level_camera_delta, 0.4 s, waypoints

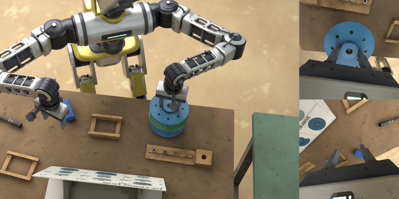R -257 1505 848, 0 100 0, -87 0 49, 65. L 161 1532 943, 0 100 0, -97 0 23, 53. Base. Camera 2466, 5 84 53, 100 -6 0

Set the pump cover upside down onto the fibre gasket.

R500500500 L500506501500500500490 B500500500
